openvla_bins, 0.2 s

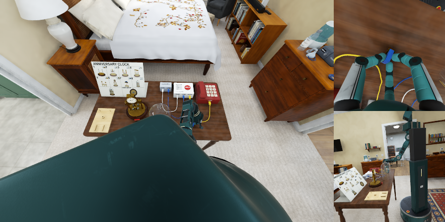R 207 96 892, 0 50 86, -97 -22 13, 15, tips 0 -18 153, 13 7 152, -12 7 152. Base. Head 64 60. Camera 844, 0 -50 -87

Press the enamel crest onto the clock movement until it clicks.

126 113 109 128 127 127 0 128 129 128 127 128 128 129 127 128 128 128 128 128 128
